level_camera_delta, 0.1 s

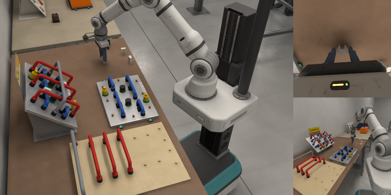R -251 948 1491, 0 100 -1, -44 1 90, 41. Base. Camera 978, 0 64 77, 100 0 0

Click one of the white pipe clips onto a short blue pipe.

R500500500500500500460 B500500500
